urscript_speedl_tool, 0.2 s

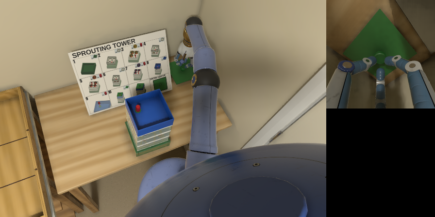R 191 985 835, 0 100 2, -64 -2 77, 19, tips 0 -18 146, 15 9 146, -15 9 146. Base. Camera 1047, 7 86 50, 100 -9 0

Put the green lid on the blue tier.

speedl(in_tool([0.001, 0.003, -0.001, 0.00, 0.00, 0.00]), a=5)
rq_move(221)
set_thumb([0.000, 0.000, 0.000])
set_index([0.000, 0.000, 0.000])
set_middle([0.000, 0.000, 0.000])
set_base([0.000, 0.000, 0.00])
